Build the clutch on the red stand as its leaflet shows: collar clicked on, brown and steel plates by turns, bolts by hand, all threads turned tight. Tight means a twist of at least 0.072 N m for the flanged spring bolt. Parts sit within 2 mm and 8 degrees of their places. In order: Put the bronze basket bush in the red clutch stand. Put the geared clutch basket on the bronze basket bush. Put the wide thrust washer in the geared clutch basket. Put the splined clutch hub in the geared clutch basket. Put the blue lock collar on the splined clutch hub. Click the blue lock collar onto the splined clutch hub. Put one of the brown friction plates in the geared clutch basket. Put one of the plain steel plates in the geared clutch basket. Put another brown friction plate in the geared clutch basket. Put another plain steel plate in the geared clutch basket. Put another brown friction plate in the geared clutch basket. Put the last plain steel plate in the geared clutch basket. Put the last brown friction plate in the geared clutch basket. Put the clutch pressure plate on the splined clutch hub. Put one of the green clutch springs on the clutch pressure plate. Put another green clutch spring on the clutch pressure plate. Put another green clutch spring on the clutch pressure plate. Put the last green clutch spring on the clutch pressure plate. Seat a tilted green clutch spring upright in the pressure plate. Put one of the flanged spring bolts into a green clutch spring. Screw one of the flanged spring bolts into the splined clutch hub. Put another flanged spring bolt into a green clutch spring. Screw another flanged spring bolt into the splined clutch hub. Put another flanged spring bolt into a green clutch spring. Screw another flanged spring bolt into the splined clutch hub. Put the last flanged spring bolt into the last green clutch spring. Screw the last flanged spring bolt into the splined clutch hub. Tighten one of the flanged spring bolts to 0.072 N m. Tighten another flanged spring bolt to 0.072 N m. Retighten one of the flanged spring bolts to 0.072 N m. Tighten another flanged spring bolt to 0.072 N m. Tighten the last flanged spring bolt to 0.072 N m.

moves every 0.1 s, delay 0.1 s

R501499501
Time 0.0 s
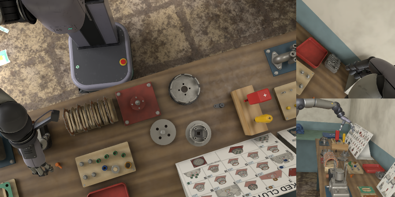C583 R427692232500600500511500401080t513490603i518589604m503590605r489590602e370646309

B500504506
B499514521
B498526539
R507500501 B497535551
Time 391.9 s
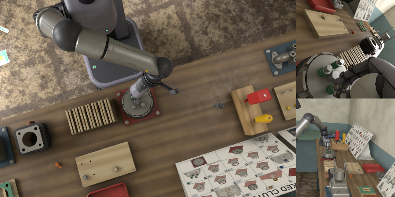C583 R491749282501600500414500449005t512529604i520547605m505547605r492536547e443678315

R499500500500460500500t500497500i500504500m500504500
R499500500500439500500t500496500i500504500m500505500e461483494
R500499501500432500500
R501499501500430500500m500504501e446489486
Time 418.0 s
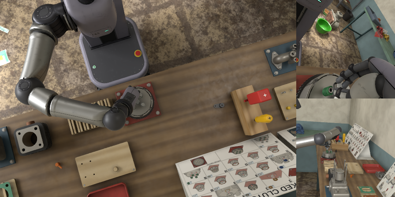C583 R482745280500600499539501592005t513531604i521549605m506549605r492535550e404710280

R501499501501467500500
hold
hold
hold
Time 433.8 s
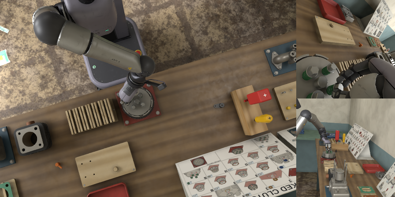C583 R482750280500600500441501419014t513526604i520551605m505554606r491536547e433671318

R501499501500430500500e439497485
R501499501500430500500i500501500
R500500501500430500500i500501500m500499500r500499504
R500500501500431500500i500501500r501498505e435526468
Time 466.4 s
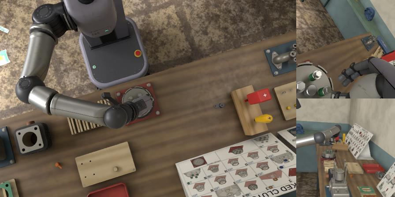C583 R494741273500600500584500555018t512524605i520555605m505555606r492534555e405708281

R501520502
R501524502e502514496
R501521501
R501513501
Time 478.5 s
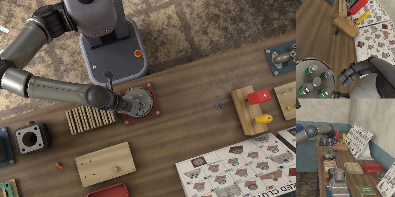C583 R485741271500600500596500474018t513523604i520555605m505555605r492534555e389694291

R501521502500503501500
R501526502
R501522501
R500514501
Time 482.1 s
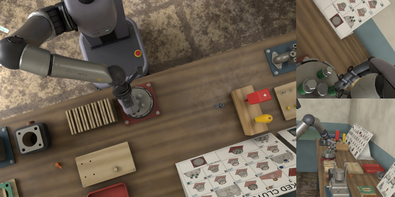C583 R485750271500600500540500408001t507531603i519539603m505551606r492536547e406677302

hold
Rt507516493i500498498m500487494r500500501
Rt506507498i501505501m500494497r500499504
Rt506497501i501513502m501501499r500498506
R499499501501501500500t505493501i501515502m500503499r500499505
Rt505493501i501515502m500503499r500499505
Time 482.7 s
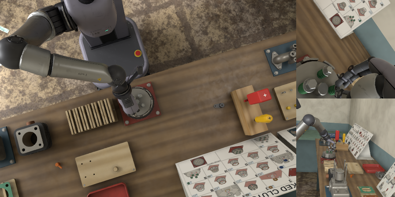C583 R485750271500600500540500408007t511529604i519545604m505553606r492535551e406677302

R500500500t502494501i500511501
Rt500498501i500503501
Rt499500500i500499500r500500501
R501494501
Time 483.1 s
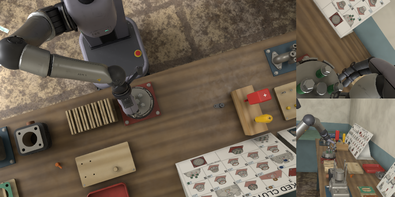C583 R485750271500600501539501408020t513523605i520557606m505555605r492534555e406677302

R501485501
R500480504499495500500i500499500
R498483510500488500500e482502500
R496488515500481500500e476506497
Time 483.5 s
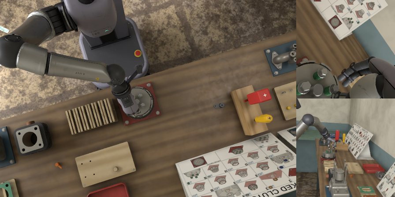C583 R485745271500600500542500409018t513524604i520555605m505555605r492534555e404676303

R495490517500477500500e473509496
R496492518500476500500e474510496
R496492518500476500500
R497493515500473500500
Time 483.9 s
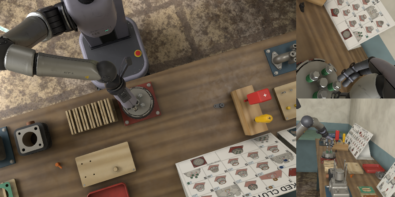C583 R483742277500600500564500423018t513524604i520555606m505555605r492534555e396678302

R498496509500469501500
R500498504500466500500
R500500501500464500500
R501500500500470500500e489528482
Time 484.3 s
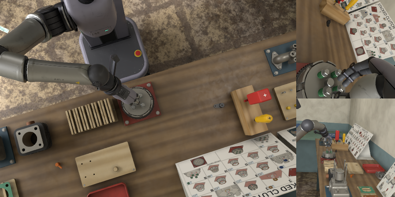C583 R482741280500600500587501451018t513524604i520555606m505555605r492534555e389684298

R500499500500481500500
hold
R501499501
hold
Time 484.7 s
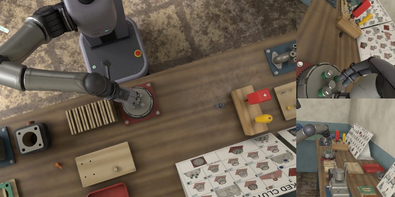C583 R482741280500600500596500471018t513524604i520555606m505555605r492534555e386692294

hold
hold
R501511501499501500500
R501522501499502500500
R501526501500502500500
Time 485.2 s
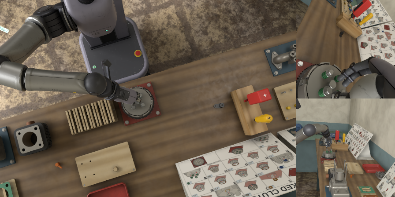C583 R482743280500600500596500471018t513524604i520555606m505555605r492534555e386692294

R501522500500502500500
R501514500
hold
hold
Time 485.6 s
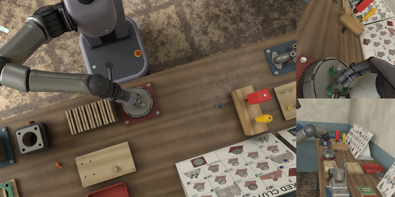C583 R482750280500600500595500469018t513524604i520555606m505555605r492534555e387692293

Rt500504500i500495500m500496500
Rt500505500i500494500m500495500
Rt500505500i500494500m500495500
Rt500505500i500494500m500495500
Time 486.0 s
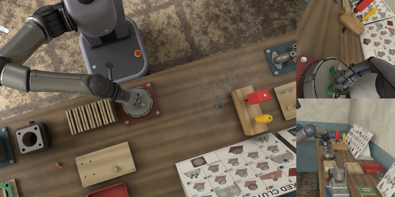C583 R482750280500600500595500469011t513527605i520550606m505551605r492534555e387692293

Rt500499500i500494500m500495500
Ri500493500m500494500
R500500501m500494499
Rt500503499i499497499m500497499
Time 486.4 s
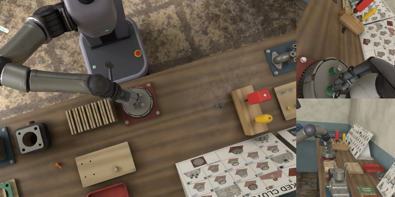C583 R482750280500600500595500469008t512526605i521545606m505547606r492534555e387692293

Rt501512497i498494498m500496497r500500499
Rt502520494i497491496m500492495r500500497
Rt503524491i497488495m499489494
hold
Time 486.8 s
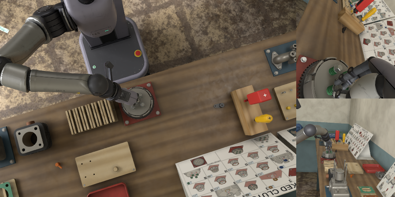C583 R482750280500600500595500469005t513529605i520544606m505548606r492534554e387692293

Ri496489495r500500498
Rm500487494r500500498
Rr500500498
hold
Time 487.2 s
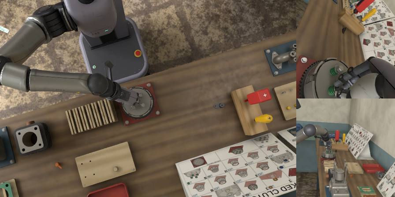C583 R482750280500600500595500469002t510531604i520542605m503549606r492534551e387692293

Rr500500498
R501501499500507500500
R501501499500518500500e507486507
R501501499500529501500r500501498
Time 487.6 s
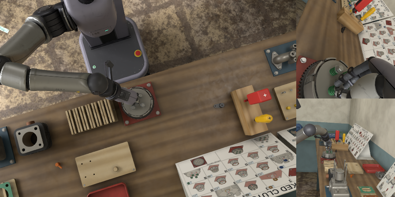C583 R482750280500600500594499465002t510531604i520543605m502549607r492534549e387692293

R501501499501534501500
R500501499501537500500
R500501499500537500500e526476516
R500502499500538500500t506520492r499501499
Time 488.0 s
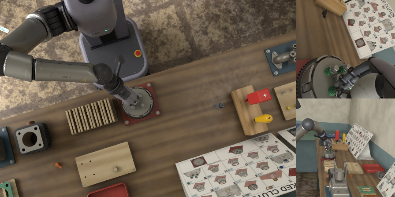C583 R482749280500600500574500432002t509531604i519541605m503550607r492535547e392683298

R500502499500537500500
R499502499500531500500
R499502500500519501500
R499502500501509501500
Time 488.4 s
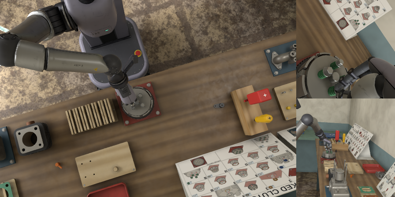C583 R483749280501600499542499409000t506531604i517534602m504551607r491536547e402676303

hold
hold
hold
R499502499501495500500t508516495i501501501m501487494
R499502499501489500500t507512496i501503501m501489494
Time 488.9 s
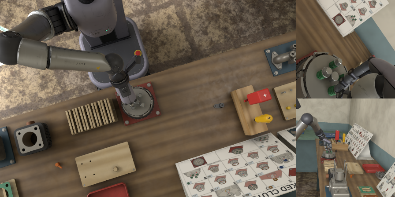C583 R483749280500600500538500407000t506531604i517534602m504551607r491536547e404675304

R499502499500484500500t507510497i501504502m501490495e484509491
R500502499500482501500t507508498i501504502m500490496
R500502498500482501500t506506498i501504502m500490496
R499502498501482501500t506506499i501505502m500491496r500500501
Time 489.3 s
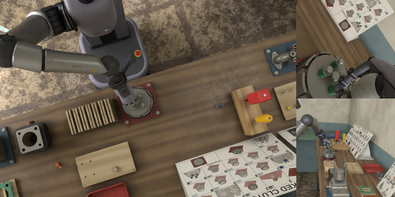C583 R482749280500600499551499414000t507531604i518535602m505552607r491536547e400677302

R499502498501482500500t505505499
R499502498500483500500t504505499m500492496r501499502
R499502498500488500500m500492497
Rt503504499r500499502
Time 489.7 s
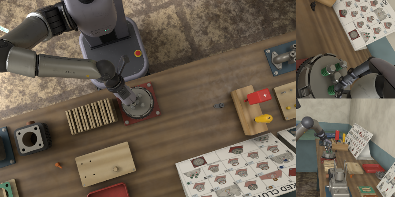C583 R482749280500600500568500427001t509530604i518536602m505551608r491536548e394680300

R500502498i501504502
hold
Rr500500501
hold
R500502498500499500500t503508498i501503501m500491496
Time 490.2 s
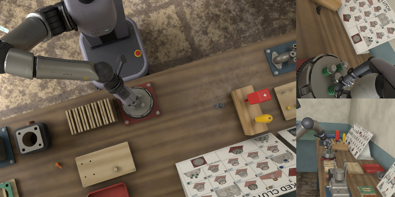C583 R482749280500600500572500430001t509530604i518536603m505551608r491535550e393681299

R500502497500498500500t503511497i500501501m500490496r500501499
R499502497500496500500r500501498
R499502497500496501500
R499502496500496501500m499489495r500501498
hold
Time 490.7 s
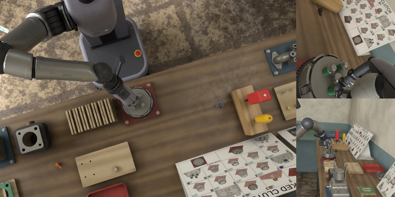C583 R482749280500600500574500433000t509531604i518536603m505552608r491536548e392682299

hold
hold
Rt502510496
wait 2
R499502497500502500500
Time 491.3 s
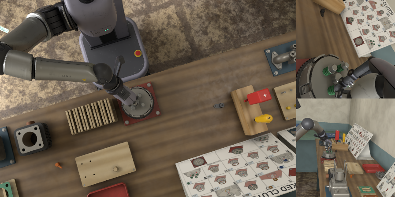C583 R482749280500600500576500435000t508531604i518535603m505551607r491537547e392683299

R499502497500503500500
R499502497500503500500
hold
hold
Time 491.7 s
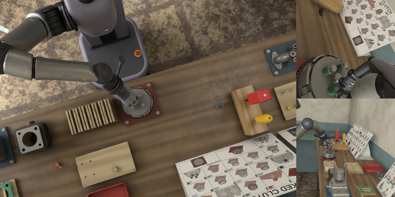C583 R482749280500600500574500433000t508531604i518535603m505551607r491537547e392682299

hold
R500502498500503501500
R500502498500505501500e503500499
Rt501510497i500501500m500490496
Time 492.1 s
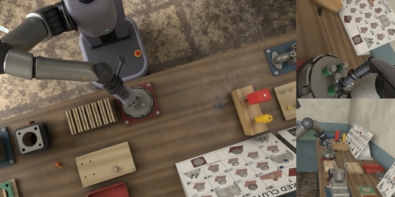C583 R482749280500600500573500431000t508531604i518535603m505551607r491537547e393682299

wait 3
Rt501505499m500495498
Rt500499500i500499500m500499500
Rt500498500i500502500m500502500
Rt500497500i500503500m500503500
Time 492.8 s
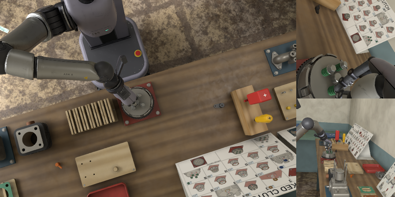C583 R482749280500600500571500429001t507529604i518535602m505551607r491537547e393682299

Rt500497500i501506501m500505500
Rt502494500i502515502m500506499r500499502
R499501498t504496500i503520503m500503498r500499504
Ri503524504m500500499r500499504
